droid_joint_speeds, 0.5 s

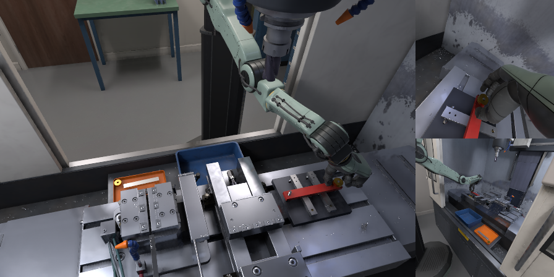R joints -46 61 40 35 -89 -71, 497 615 1019, 0 0 -100, -50 87 0, 42, tips 19 25 149, 31 87 150, 8 87 150, -13 48 80. Torso joints 669. Base. Camera 1119 414 1730, -64 -26 -73, -39 92 2

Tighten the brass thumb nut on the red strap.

[0.01, 0.19, -0.41, 0.05, 0.05, -0.30, 0.63, 0.000, 0.000, 0.000, 0.000, 0.000, 0.000, 0.000, 0.000, 0.000, 0.000, 0.000, 0.000, 0.000, 0.000, 0.000, 0.000]
